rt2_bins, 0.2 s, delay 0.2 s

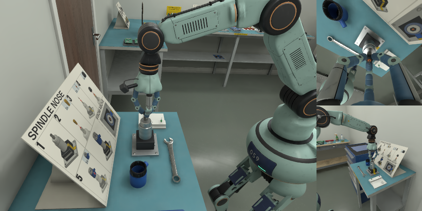R 541 -149 163, 1 1 -100, -19 -98 -2, 13, tips 0 -15 146, 13 7 146, -12 7 147. Camera 735 379 553, -34 -77 -54, -93 37 7

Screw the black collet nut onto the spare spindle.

0 128 128 128 128 128 49 255 128 128 128 128 128 128 128 128 128
